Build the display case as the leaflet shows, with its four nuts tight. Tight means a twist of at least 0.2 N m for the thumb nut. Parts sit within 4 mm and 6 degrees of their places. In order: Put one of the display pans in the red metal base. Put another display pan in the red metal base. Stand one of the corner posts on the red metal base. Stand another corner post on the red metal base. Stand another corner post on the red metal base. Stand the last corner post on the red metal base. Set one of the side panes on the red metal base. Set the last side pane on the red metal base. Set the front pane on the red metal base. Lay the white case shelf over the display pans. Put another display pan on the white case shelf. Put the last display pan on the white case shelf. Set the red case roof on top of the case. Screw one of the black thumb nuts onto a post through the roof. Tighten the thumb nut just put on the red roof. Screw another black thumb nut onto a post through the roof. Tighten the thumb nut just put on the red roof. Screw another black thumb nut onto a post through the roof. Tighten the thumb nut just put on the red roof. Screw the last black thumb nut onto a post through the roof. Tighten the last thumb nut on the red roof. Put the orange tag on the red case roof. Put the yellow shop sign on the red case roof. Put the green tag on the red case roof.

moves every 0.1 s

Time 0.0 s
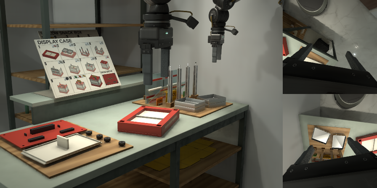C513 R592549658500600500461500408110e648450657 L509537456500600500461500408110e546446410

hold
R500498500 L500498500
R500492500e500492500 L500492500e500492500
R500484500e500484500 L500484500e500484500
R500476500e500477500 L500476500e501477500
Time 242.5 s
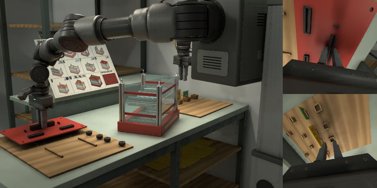C513 R555579690500600500562500422020e604488659 L401602563500600500429500570017e446510526

L506467499500499500500
L511464498
L516462497500498500500
L522461496500497499500
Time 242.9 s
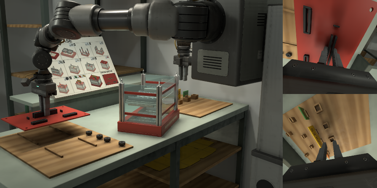C513 R555579690500600500562500422020e604488659 L405588562499600500427499569017e442499518

L525460497500496499500
L528459498500496499500e497469478
L529459497500496500500e499466481
L530458496500495500500e501464482
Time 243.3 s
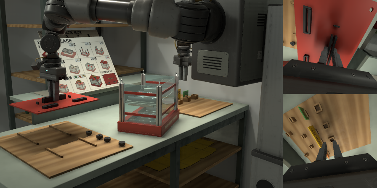C513 R555579690500600500562500422020e604488659 L416573561499600500424499565017e440488509

L530457496500495499500e503464485
L531458497500496499500e506463488
L533461499500496499500e507467491
L536466502499496499500e508470495
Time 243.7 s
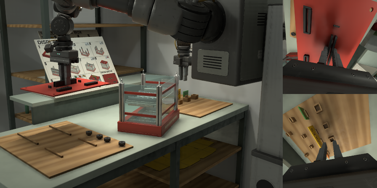C513 R555579690500600500562500422020e604488659 L428558560500600501420499559017e442474503

L539473506499495499500e509474501
L540479511500496499500e508479506
L540484515500496499500e508486512
L540488519500496499500e510485518
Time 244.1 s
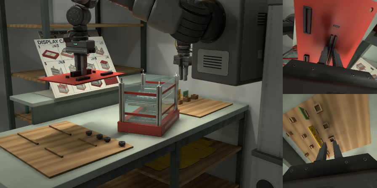C513 R555579690500600500562500422020e604488659 L443550565500600501416500554017e445466504

L539493520500496499500e512485523
L537496521500497500500e511488524
L537497521500497500500e510493525
L537497521500497499500e510496526
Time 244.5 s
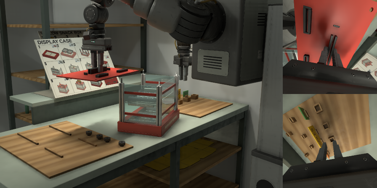C513 R556579690500600500562500422020e604488659 L456549572500600500414499551017e449461513

L537497521500496499500e511496526
L537498521500496499500e512497527
L539497522500497500500e514497529
L539497522500497500500e515497529
